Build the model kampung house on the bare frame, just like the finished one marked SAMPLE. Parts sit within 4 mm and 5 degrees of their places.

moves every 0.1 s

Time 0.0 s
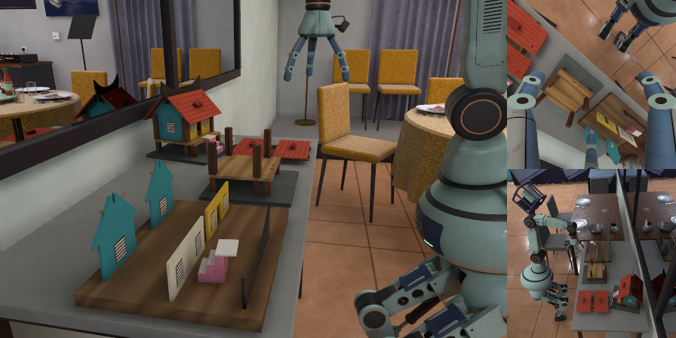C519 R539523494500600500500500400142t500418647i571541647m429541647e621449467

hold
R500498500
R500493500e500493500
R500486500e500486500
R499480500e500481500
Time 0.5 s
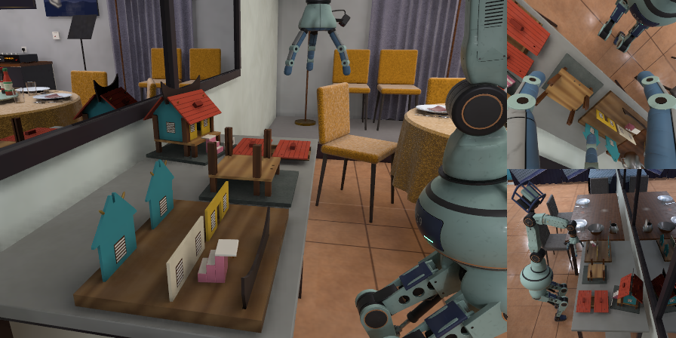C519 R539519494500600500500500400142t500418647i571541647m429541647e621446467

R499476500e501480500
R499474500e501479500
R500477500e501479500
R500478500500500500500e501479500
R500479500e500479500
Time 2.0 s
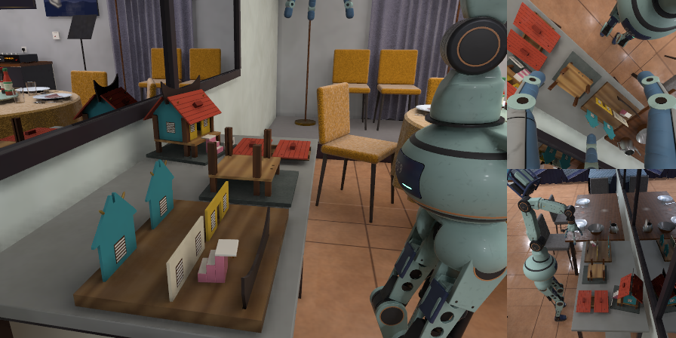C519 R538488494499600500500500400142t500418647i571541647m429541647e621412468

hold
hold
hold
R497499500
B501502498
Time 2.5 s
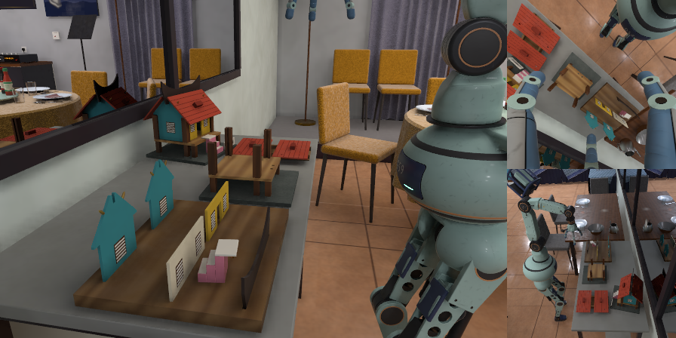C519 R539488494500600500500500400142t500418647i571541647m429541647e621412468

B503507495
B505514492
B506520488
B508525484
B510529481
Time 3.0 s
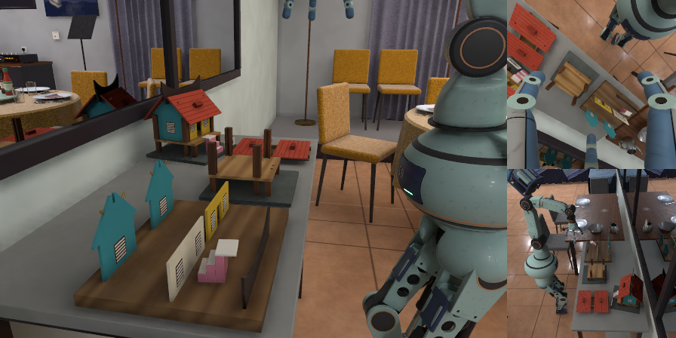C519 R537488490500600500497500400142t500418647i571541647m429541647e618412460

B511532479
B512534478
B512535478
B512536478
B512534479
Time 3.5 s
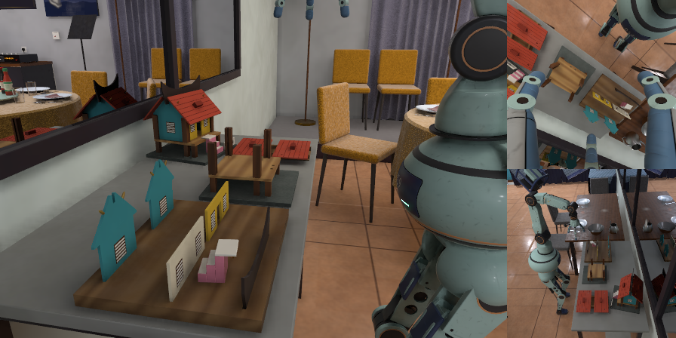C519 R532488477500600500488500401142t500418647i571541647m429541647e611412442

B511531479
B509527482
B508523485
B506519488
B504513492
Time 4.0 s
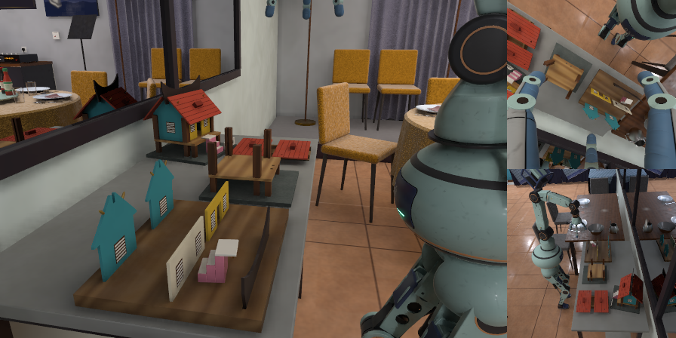C519 R528488469500600500482500402142t500418647i571541647m429541647e604412429

B502506496
hold
hold
hold
hold
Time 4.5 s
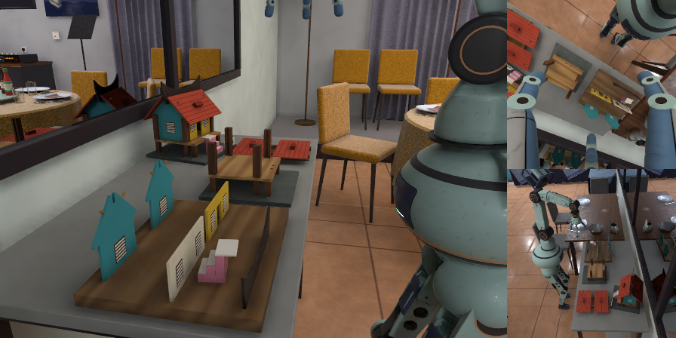C519 R528488469500600500482500402142t500418647i571541647m429541647e603412428

hold
hold
R499501500t500501500i499500500m501500500
R494507496500501500500t500512500i490494500m510494500
R488515491500503500500
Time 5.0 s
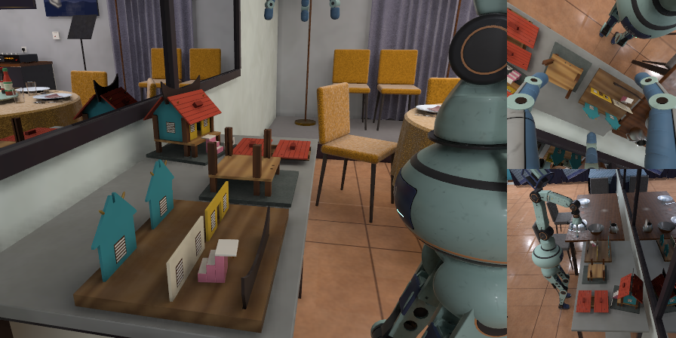C519 R526490467500600500480500402132t500426647i564537647m436537647e603412428

R482527486500507500500t500510499i491495499m509495499
R477537483500510500500t500507499i491495499m509495499
R473543480500515500500t500506500i490495500m510495500
R471545478500521501500t500505500i490494500m510494500
R471546477500528501500t500506500i489494500m511494500
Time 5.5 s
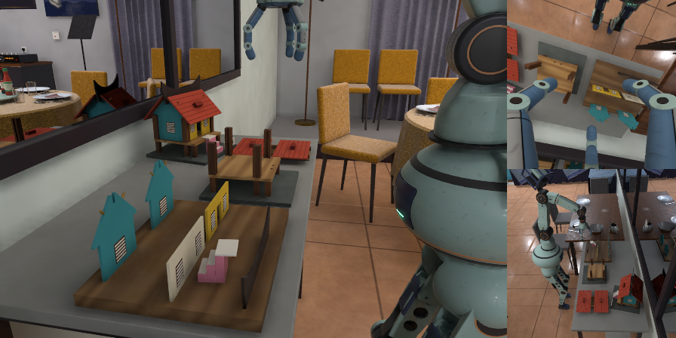C519 R513511457501600500454501411102t500437647i550529647m450529647e590413433

R473546478500534501500t500507500i490494500m510494500
R473547479500539501500t500508500i490494500m510494500
R474548479500542502500t500509500i490494500m510494500
R472547478500543502500t500509500i490494500m510494500
R471547477499542501500t500509500i490494500m510494500
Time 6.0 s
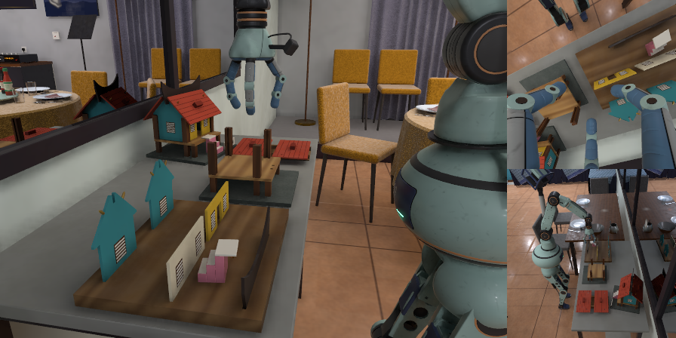C519 R500534447501600501409501458073t500449646i536521647m464521647e569420435

R471548478499537501500t500512500i490494500m510494500
R473548480500531501500t500512500i489494500m511494500
R473548480500525501500t500512500i489494500m511494500
R473547480500519502500t500512500i495497500m505497500
R476543483500513502500t500512500i496497500m504497500
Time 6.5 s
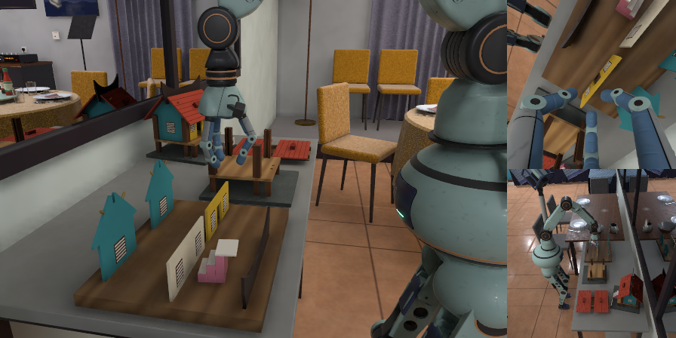C519 R485560435501600501401501511038t500468647i521512647m479512647e545435432

R482535487499508501500t500503500i498499499m502499499
R489526492499504501500t500507497i487492494m513492494
R495517495500502501500t500505500i499500500m501500500
R498508498t500508498i492496497m508496497
Rt500515494i484491491m516491491
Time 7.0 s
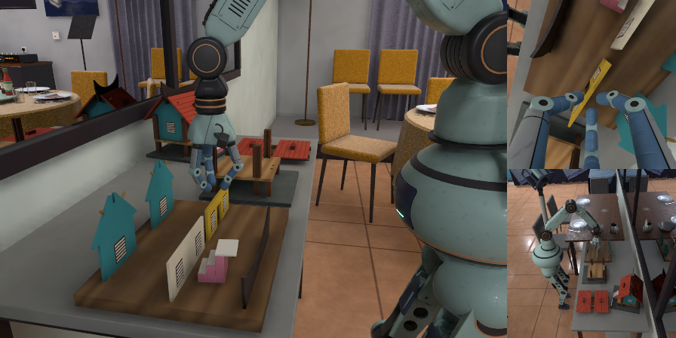C519 R480573431500600500402500519016t500480645i512507644m488507644e536443430

Rt500499501i504502502m496502502
hold
hold
hold
hold
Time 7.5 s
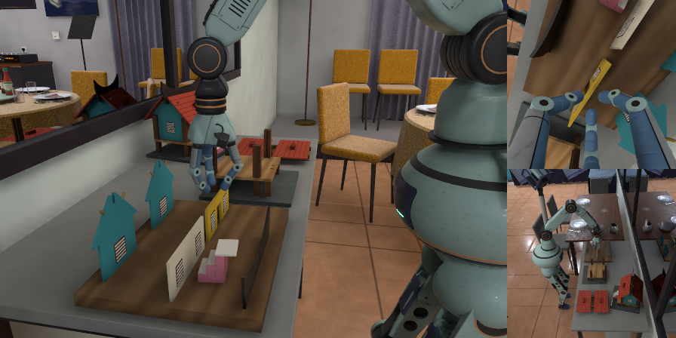C519 R480573431500600500402500519026t500478646i518510646m482510646e536443430

R500511501i501501500m499501500
R500520502
R499521502
R499516501
R500509500
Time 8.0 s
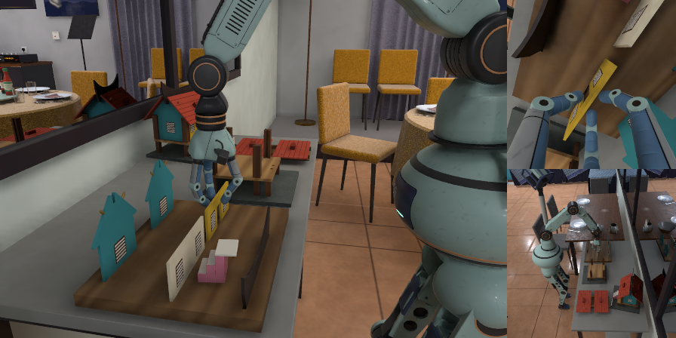C519 R480581431500600500402500519028t500478646i519511646m481511646e532448431

hold
hold
hold
Rt500505500i496498500m504498500
hold
Rt500505500i496498500m504498500
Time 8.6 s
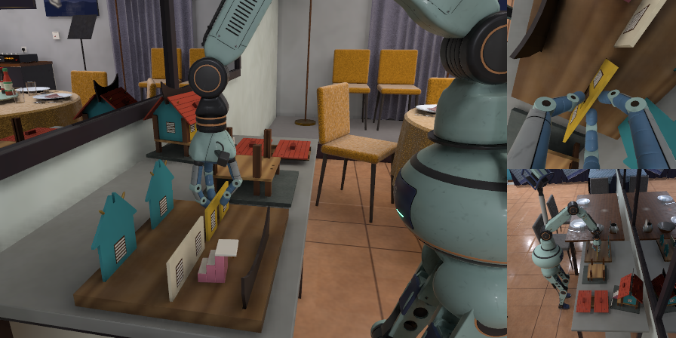C519 R480581431500600500402500519022t500481647i516510647m484510647e531449431

Rt500505500i496498500m504497500
Rt500505500i496498500m504497500
Rt500505500i496497500m504497500
Rt500505500i496497500m505498500
Rt500501500i496497500m505497500
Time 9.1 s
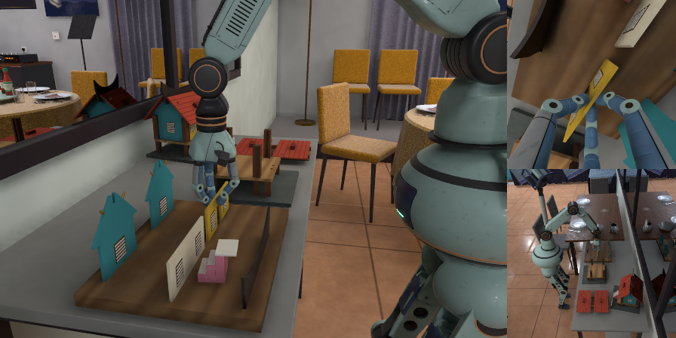C519 R480581431500600500402500519009t500488647i511507647m489507647e531449431

Rt500499500i495497500m500500499
Ri494497499
Ri494496499
Rt500509496i491494494m509494496
Rt500521488i478486482m524486484
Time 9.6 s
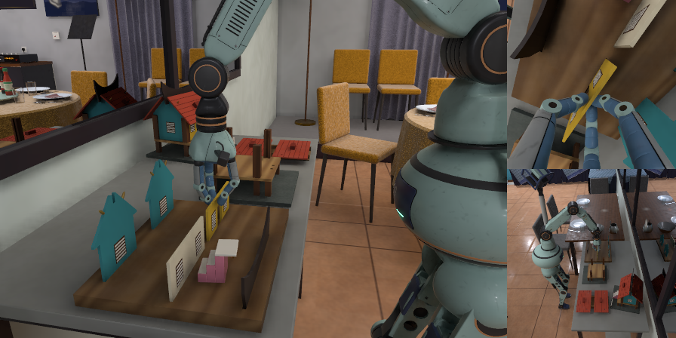C519 R480581431500600500402500519004t500487647i505504647m491506646e531449431

R500498500t500530479i468480467m534480470
R500488500t500532477i467479463m534480466
R501477500t500531478
R507469503
R515464507
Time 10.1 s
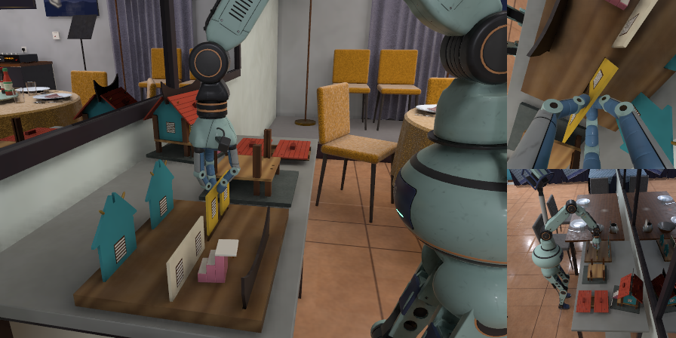C519 R481573432500600500402500519000t500489646i504504645m495504644e536443431

R527462514i467479464
R537463521501500499500
R541467527
R540470532501500499500
R536472538502500499500
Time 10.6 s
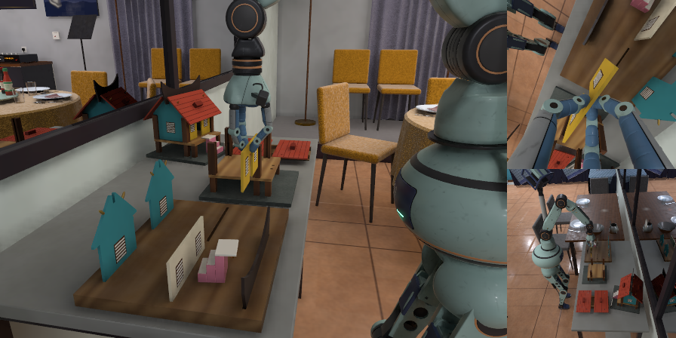C519 R497556442500600501402499519000t500490646i504504645m495504644e557426435

R532475543502500498500
R525477548502500498500
R519478553502500498500
R511480556503500499500
R503483556
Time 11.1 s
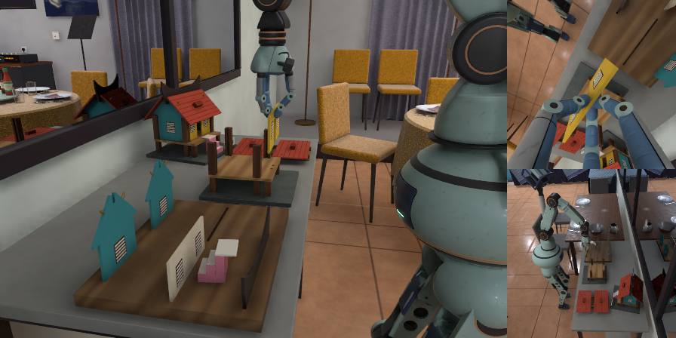C519 R511542467501600504402500519000t500490646i504504645m495504644e570420442

R495488556502500499500
R488494553
R485501544
R486507533
R491511518
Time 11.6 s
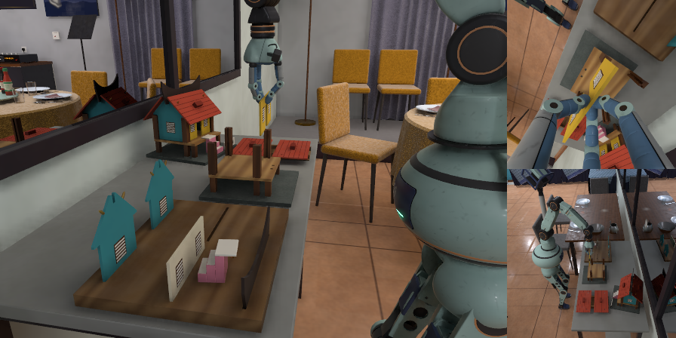C519 R506539495502600505402501519000t500490646i504504645m495504644e564426453

R495512508
R499508502501500500500
hold
hold
hold
hold
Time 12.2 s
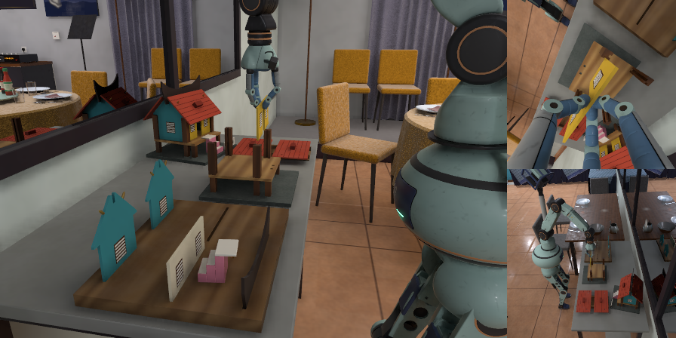C519 R505543497502600506402501519000t500490646i504504645m495504644e561428455

R500502499501500500500
R500504499
R500506499
R500507499
R500505499
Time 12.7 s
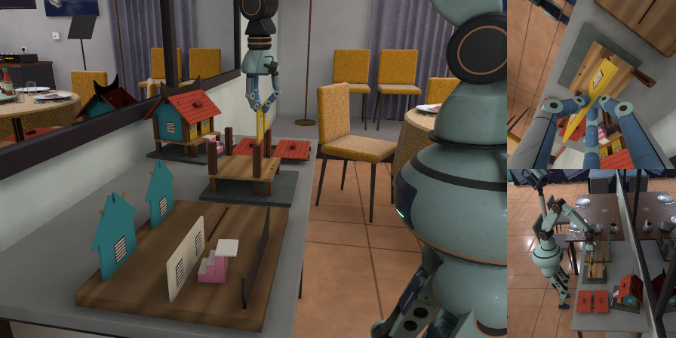C519 R505545496502600507402501519000t500490646i504504645m495504644e560428455

R499503498
hold
R500501499
R500502500498500500500
R500504501497500500500
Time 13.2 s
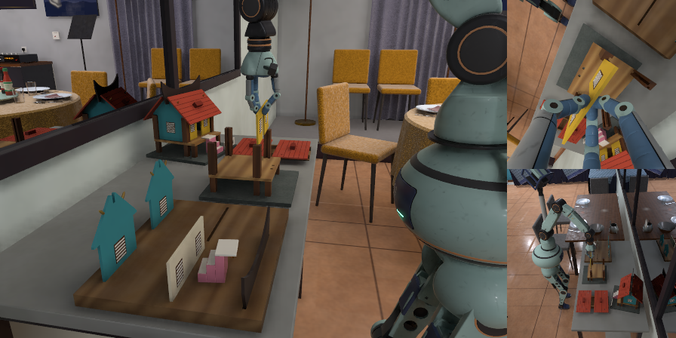C519 R505547496502600505402501519000t500490646i504504645m495504644e560429455

R500504503496500501500
R501504504496500501500
hold
hold
hold
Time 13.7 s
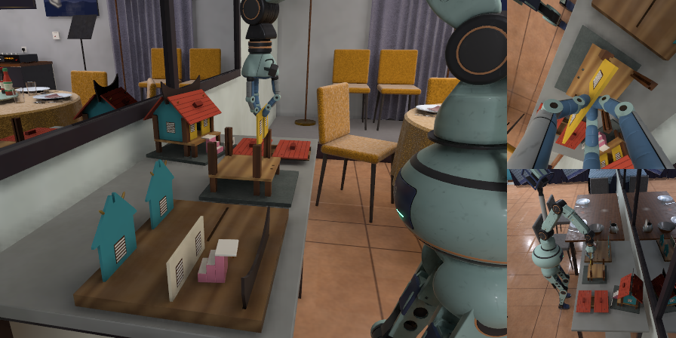C519 R505548497501600501402501519000t500490646i504504645m495504644e559430457

R500494500
R501489500
R502490500501501501500
R502495500503501501500
hold
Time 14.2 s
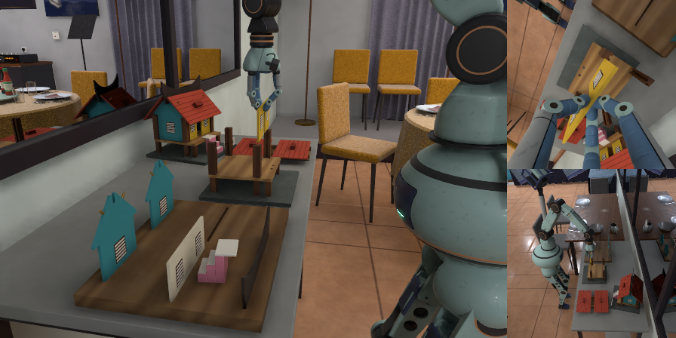C519 R506544497500600504402499520000t500490646i504504645m495504644e561428456

R500500499
hold
hold
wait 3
R500498500501500500500
R499496499
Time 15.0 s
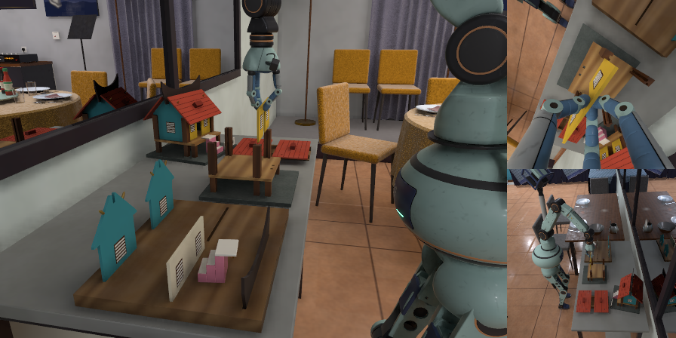C519 R506544497500600504402499520000t500490646i504504645m495504644e562428455

R499497499501499500500
hold
hold
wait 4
R500501500
R500503499
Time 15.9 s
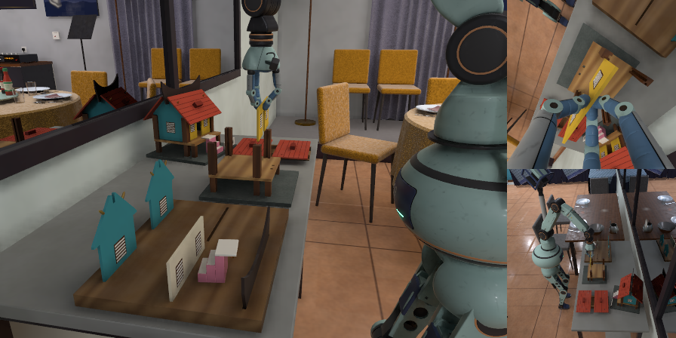C519 R506544497500600505402499519000t500490646i504504645m495504644e562427455

R500505499
R500506499
R500505499
R500503499
R500502498
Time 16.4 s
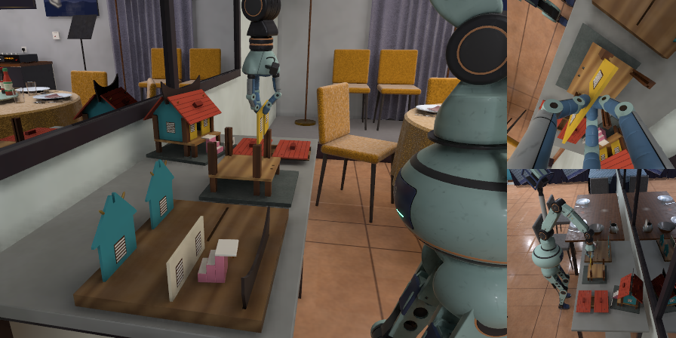C519 R506546496500600505402499519000t500490646i504504645m495504644e561428455

R500502499
R500503501498500500500
R500504502497500501500
R501504503496500501500
R501503504496500501500
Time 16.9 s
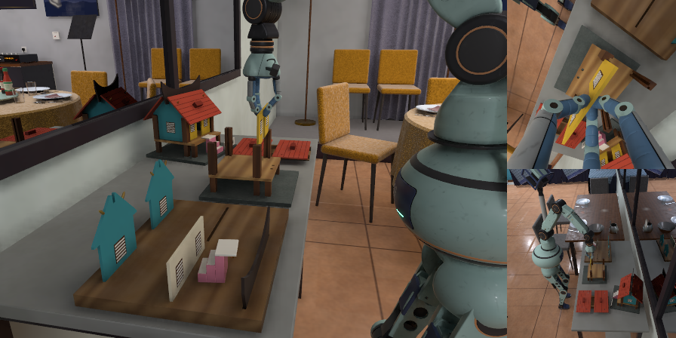C519 R506548497499600501402499519000t500490646i504504645m495504644e560429457

R500502503
hold
hold
hold
R500506500
R500517500
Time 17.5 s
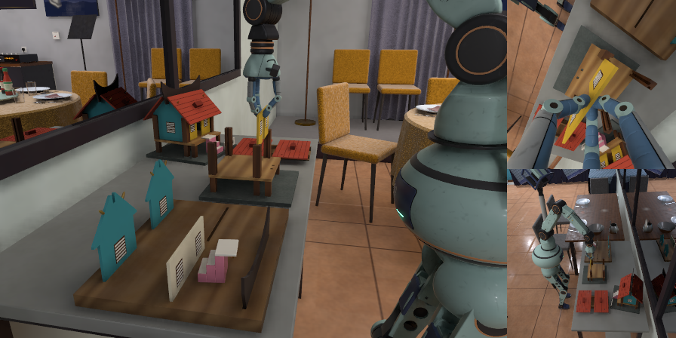C519 R506549497499600500402499519000t500490646i504504645m495504644e559430458

R500527500
R500533501
R500531500
R500525500
R500517500
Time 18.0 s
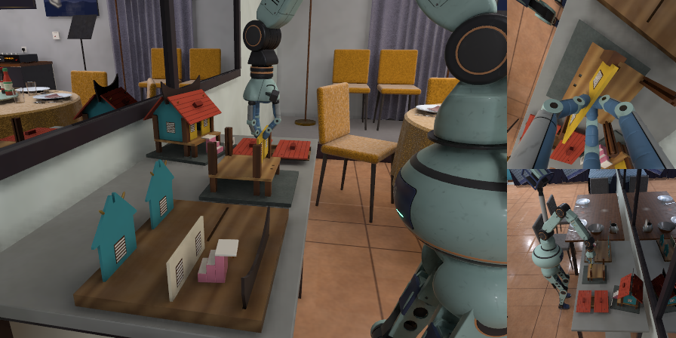C519 R506564497499600499402499519000t500490646i504504645m495504644e553437463

R501512500
R500507500
hold
Rm532480467
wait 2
R500502500t500516491i481488485m519489486
R500503500t500501500i499500500m501500500
Rt500498500i502501500m498501500
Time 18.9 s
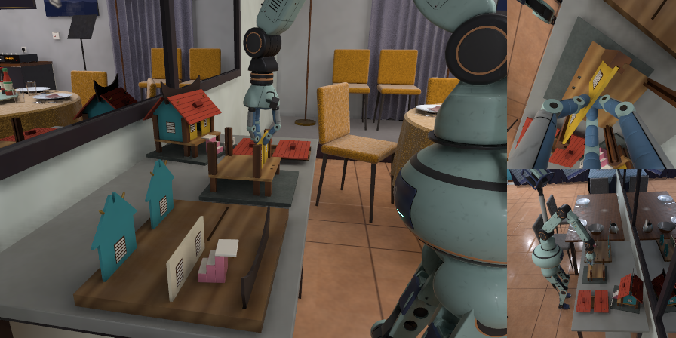C519 R506567498499600500402499519001t500489646i505505646m494505645e551438464

Rt500496500i503501500m497501500
Rt500490499i511505499m491504500
Rt500488500i512505500m491504501
Rt500494500m491504501
Rt500499501m495502501
